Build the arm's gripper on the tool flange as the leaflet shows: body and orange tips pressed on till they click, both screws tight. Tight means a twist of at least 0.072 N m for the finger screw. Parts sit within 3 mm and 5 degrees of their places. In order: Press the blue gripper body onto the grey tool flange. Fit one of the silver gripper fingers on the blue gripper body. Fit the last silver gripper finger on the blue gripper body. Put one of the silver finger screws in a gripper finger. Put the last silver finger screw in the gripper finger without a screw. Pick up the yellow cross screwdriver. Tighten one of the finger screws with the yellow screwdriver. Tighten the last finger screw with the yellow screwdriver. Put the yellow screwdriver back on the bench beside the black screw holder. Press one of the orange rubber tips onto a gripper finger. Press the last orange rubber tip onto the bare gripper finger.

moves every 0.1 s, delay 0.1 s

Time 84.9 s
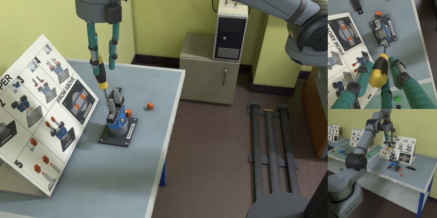C542 R459608417490599499596510527038e524547415

R501499499501488500500
hold
hold
hold
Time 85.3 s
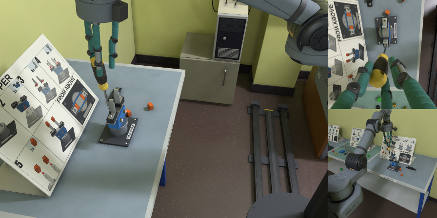C542 R460608416490599498588510546037e524547415

R500500501
hold
hold
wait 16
R500502500
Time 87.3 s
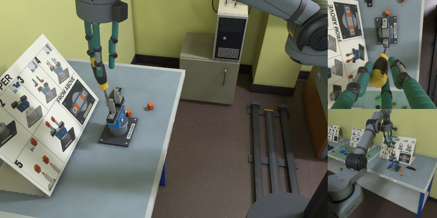C542 R459608416490599498589510545037e524547415

R500504501500504500500
R500505503499525500500
R499504505497547500500
R500503506496556501500e502499503
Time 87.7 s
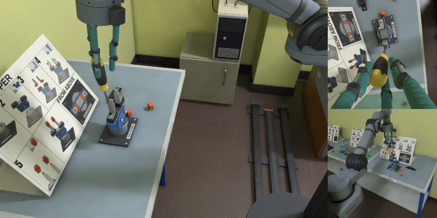C542 R459609417490599500597510521037e525546416

R502503505496558500500e504498501
R504502504496558500500e502497499
R505502503496558500500
R505503501496558500500
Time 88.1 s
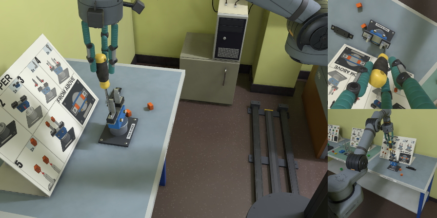C542 R460609420489599503584511447037e526545416

R505503501495559500500
R504503500495559500500
R503503499495558500500
R504503498495558500500
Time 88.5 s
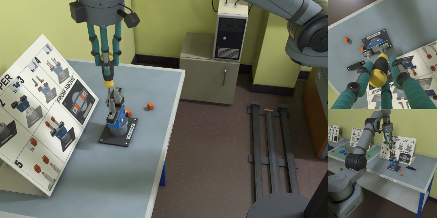C542 R462609421493600506501506400037e526544414

R504503498495559501500
R503503497496559501500
R502503497496558500500
R500503496496558500500
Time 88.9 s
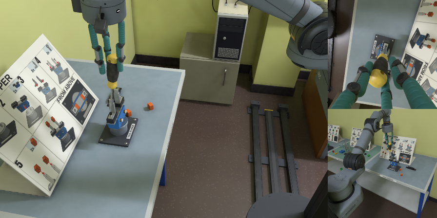C542 R465610420497600504423500436037e525545413

R500503496496558501500
R499503495496559501500
R498503495496559500500
R496503496496558500500
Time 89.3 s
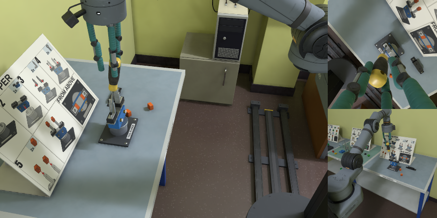C542 R465610417498600500402498519037e524546412

R496503496497558500500
R496502496497559500500
R496501497497555500500
R498498498498534500500
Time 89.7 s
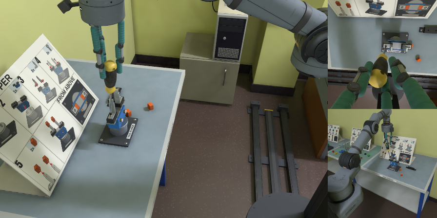C542 R464610416496600497443500582037e523549410

R501496499500508500500
R503496500501477500500
R505498502503453500500
R504500505504443500500
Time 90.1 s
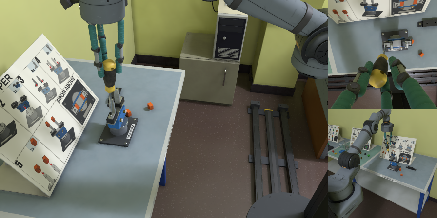C542 R464608415496600497447500585037e524549409

R503500505503442499500
R503500505503442499500
R501500506503442500500
R500499506503442500500
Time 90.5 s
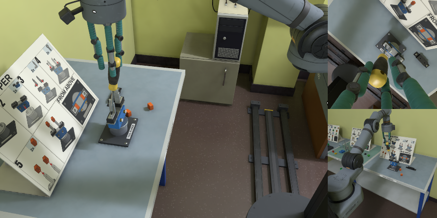C542 R465609418498600500401498513037e524546412

R499499506504442500500
R497500505504442500500
R496500504504441499500
R495499503504441499500
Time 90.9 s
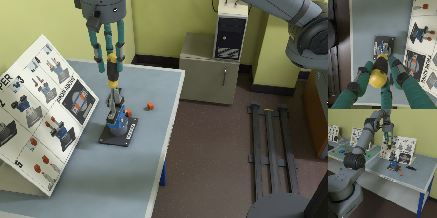C542 R464609420496600504427500432037e525544414

R494500502503442499500
R494500502503442500500
R493499500504442500500
R494498499504442500500
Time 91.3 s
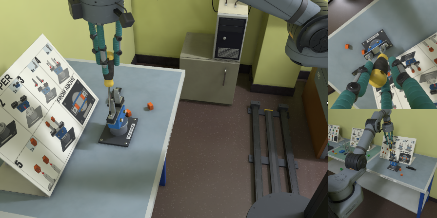C542 R462609421493600505507505400037e525546415

R495500497504441499500
R496500497504441499500
R497500496504442500500
R498499495503442500500
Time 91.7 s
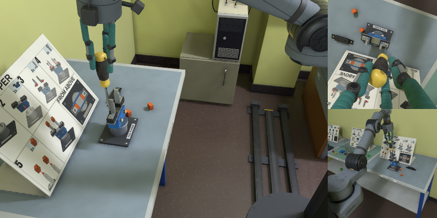C542 R460608420490599503582510443037e525547415

R499499494503442500500
R500500493504442500500
R501500494504446500500
R501499496502466499500
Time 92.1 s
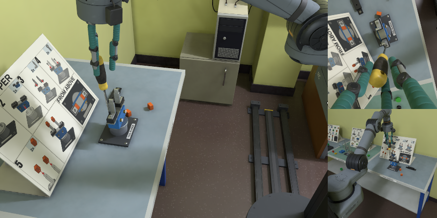C542 R459608417489599499596511527037e525546416

R500499499501488500500
hold
R501500500500500500504
hold
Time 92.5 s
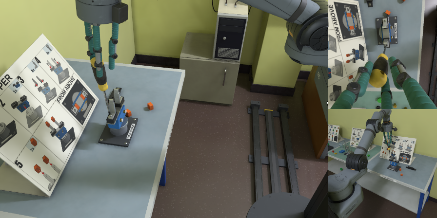C542 R459608416490599499589510545037e525546416

R500500500500500500490
hold
hold
R500499500500500500504
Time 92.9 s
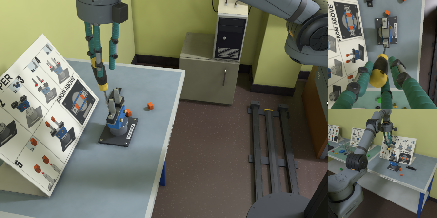C542 R460608416490599499588510546037e525546416

hold
hold
R500500500500500500490
hold
hold
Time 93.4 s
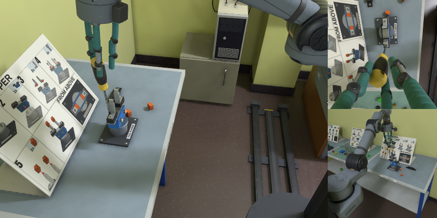C542 R459608416490599499588510546037e525547416

R500500500500500500504
hold
hold
R500500500500500500490
hold
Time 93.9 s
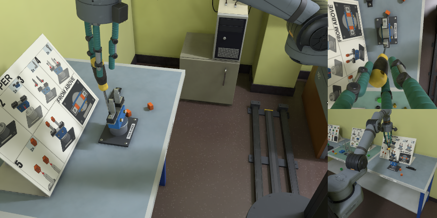C542 R459608416490599499588510546038e525547416

hold
R501499500500500500504
hold
hold
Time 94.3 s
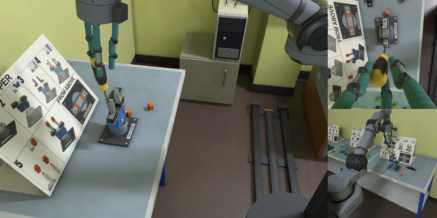C542 R460608416490599499588510546037e525547416

R500500500500500500490
hold
hold
R501501500500496500504
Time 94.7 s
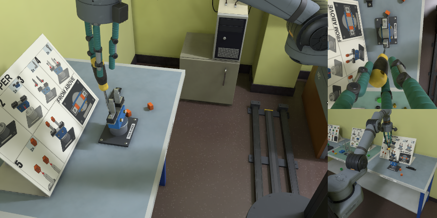C542 R460608416490599499588510546037e525546416

R502502500
R501503502499518500500
R499504504498544500490
R500504505496556500500e500499501
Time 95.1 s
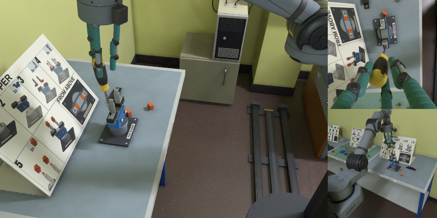C542 R460609417490599499592510538038e526545416

R502503504496558500500e501499502
R503503504496558500504
R503503503495559500500
R504503502495559500500
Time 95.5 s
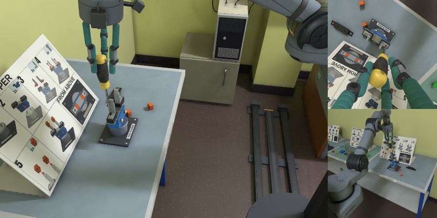C542 R460609419489599503583511445037e526544416

R504503501495558499490
R504503500495558500500
R504503500495558500500
R504503499495558500500
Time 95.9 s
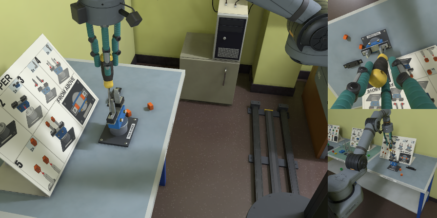C542 R462609420493600505509506401038e526544415

R503503498495559500500
R503503497496559500500
R503503496496558500504
R502503496496558501500
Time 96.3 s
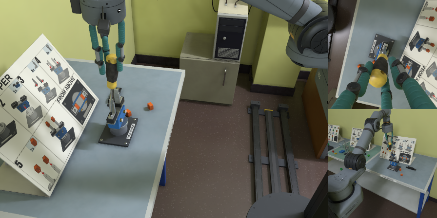C542 R464610420496600504429500430037e525545414

R501503496495559501500
R499503496496559500490
R498502495496558500500e498503500
R498503496496558500500e501499499
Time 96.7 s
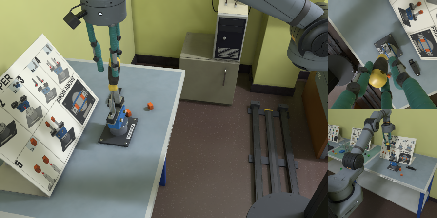C542 R465610418497600500401497511037e525545413

R498503497496558501504e501499497
R496501497496559501500
R496500496497555500500
R497498498498534500490
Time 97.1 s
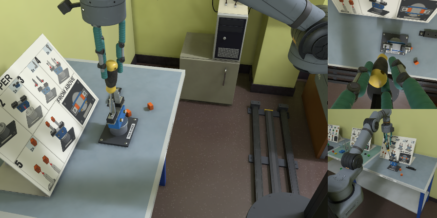C542 R464610416495600497445500584037e525545412

R500495499499508500500
R502495501501477500500
R503498503503453500504
R503501504504443500500
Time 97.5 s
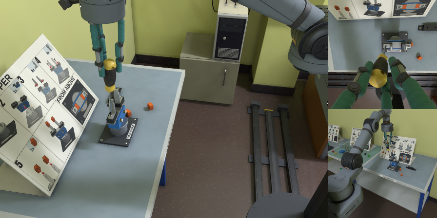C542 R464608416495600498440499580037e525546411

R503501504504442500500
R503500505504442499490
R502499505504442499500
R499500505503442499500
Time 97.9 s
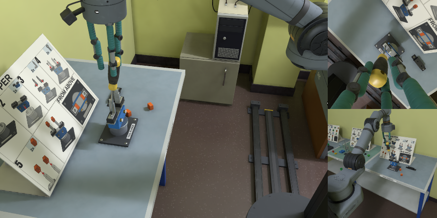C542 R465609418497600501400497505037e525545413

R498500505503442499504
R498500505504442500500
R497499504504441500500
R496499502504441500490
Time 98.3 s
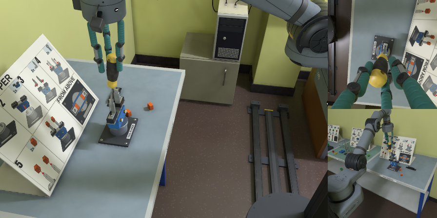C542 R464609420496600504433500426037e525545415

R495500501504442499500
R495500501504442499504
R495499500504442500500
R496499498504441500500
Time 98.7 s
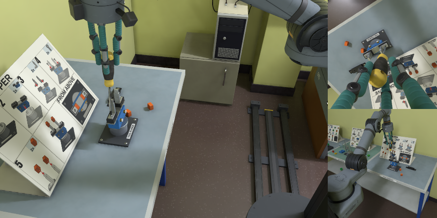C542 R462609420493600505515506401037e525545415

R496499497504441499500
R496500496504442499490
R496501495504442499500
R498500495504442500500
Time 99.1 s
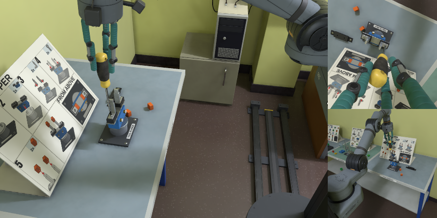C542 R460608419490599503586510450037e526545416

R499499495503442500504
R501499496504441500500
R501501495504445499500
R501500496502466499500
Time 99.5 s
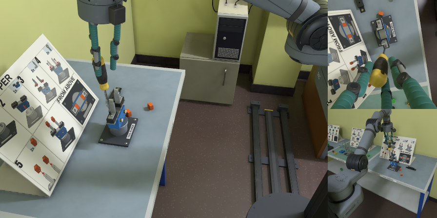C542 R460608417490599499593510535037e526545416

R500500498501489500490
hold
R501499501500500500504
hold
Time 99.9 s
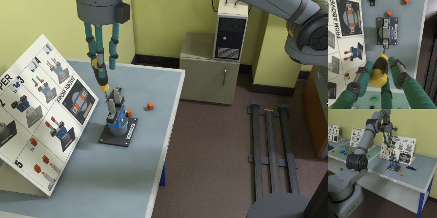C542 R460608416490600499585509553037e525546416

hold
R500500499500500500490
hold
R500500500500500500504
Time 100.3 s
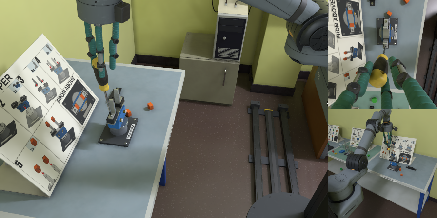C542 R460608416490600499584509553037e525546416

hold
hold
hold
R500499500500500500490
hold
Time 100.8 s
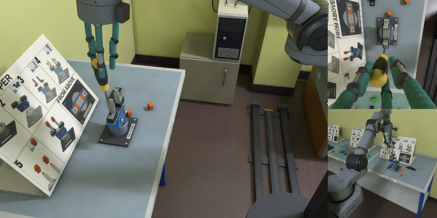C542 R460608416490600499584509553037e525546416

R500500500
R500500500500500500504
hold
hold
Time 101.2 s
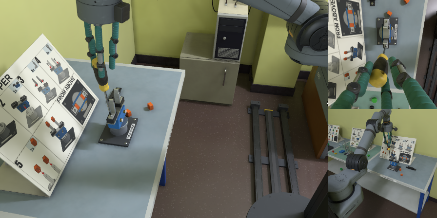C542 R460608416490600499584509553037e525547416

hold
R500500500500500500490
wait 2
R500500500500500500504
hold
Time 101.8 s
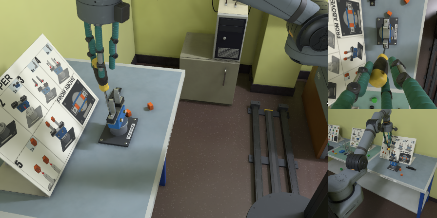C542 R460608416490600499584509553037e525547416

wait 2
R501499500500500500490
hold
R500500500500500500504
hold
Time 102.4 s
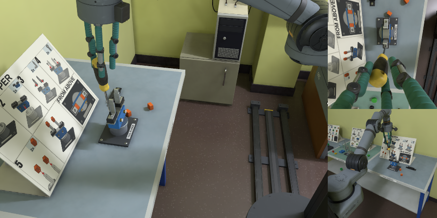C542 R460608416491600499584509553037e525547416

hold
hold
R501500500500500500490
R501501501500504500500
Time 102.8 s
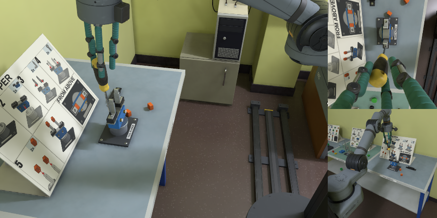C542 R460609416491600499584509553037e525547416

R500503502498525500504
R499504504497547500500
R500503504496556500500
R501503504496558500490e500501502
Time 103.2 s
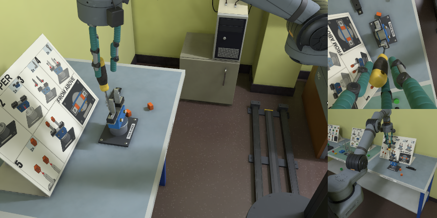C542 R460609418490599500599510508037e525546416

R502503503496559500500e499502502
R503503503495559500500
R503503502495558500504
R503503501495558500500
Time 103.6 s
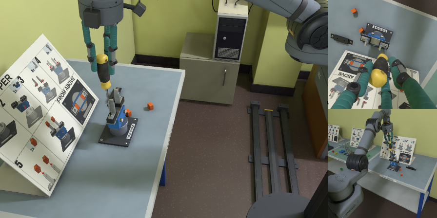C542 R461609420490599504568509428037e526545416

R504503499495558500500
R504502499495558500490
R503503499495559500500
R503502499496559500500
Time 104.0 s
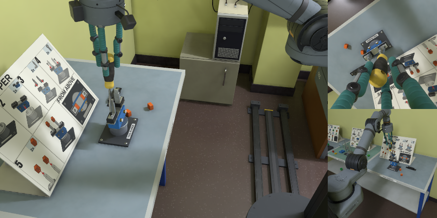C542 R463610420494600504487503401037e525545415

R503502497496558500504
R503502497496558500500
R502502496496559500500
R501502496496559500500
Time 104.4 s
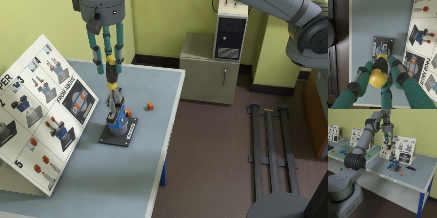C542 R464610419496600503415498447037e525546414

R501502496496558500490e500500501
R500502496496558501500e501496502
R499502497496558501504
R498501497496558500500
